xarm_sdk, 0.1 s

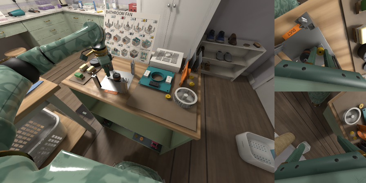R 418 -359 1114, 0 0 -100, 50 87 0, 110. L 561 300 909, 0 0 -100, 71 71 0, 24. Base. Head 14 51. Camera 185 19 1263, 61 16 -78, 25 -97 0
right.set_servo_cartesian([418.1, -359.0, 1113.7, -179.9, 0.1, 150.1])
right.set_gripper_position(850)
left.set_servo_cartesian([560.5, 299.6, 909.0, -179.8, 0.0, 134.9])
left.set_gripper_position(186)
base.move(0.0, 0.0, 0.0)
head.move(14.3, 50.8)

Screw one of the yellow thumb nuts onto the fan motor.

right.set_servo_cartesian([418.3, -359.2, 1113.6, -179.9, 0.1, 150.1])
left.set_servo_cartesian([560.9, 299.7, 908.6, -179.8, -0.1, 134.9])
left.set_gripper_position(294)
base.move(0.1, 0.0, 0.0)
